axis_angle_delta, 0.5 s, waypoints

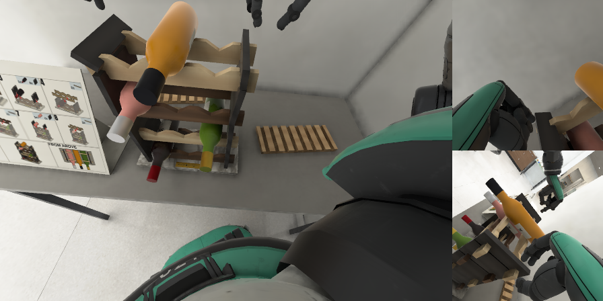R 384 -253 400, 28 0 -96, 46 87 14, 27, tips 15 26 124, 24 68 126, 6 69 125, -10 40 66, -22 39 59. L 545 -6 391, 29 -17 -94, -82 47 -33, 0, tips 21 -44 81, 17 -48 125, 7 -44 74, -10 -40 66, -22 -39 60. Base. Head -27 50. Camera 130 -35 501, 45 -29 -84, -45 -89 7

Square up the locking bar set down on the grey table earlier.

right position: -0.1 3.9 -0.7; rotation: 0.52 -0.85 0.08 2.2; gripper: 2.8; thumb: 0.0 -0.1 0.0; index: 0.0 0.1 0.0; middle: 0.0 0.0 0.0; ring: 0.0 0.0 0.0; little: 0.0 0.0 0.0
left position: 0.0 0.0 0.0; rotation: -0.57 -0.55 -0.61 0.4; thumb: 0.1 0.0 0.0; index: 0.0 0.1 -0.1; middle: 0.0 0.0 0.0; ring: 0.0 0.0 0.1; little: 0.0 0.0 0.0
base: 0.0 0.0 0.0
head: 0.1 0.0
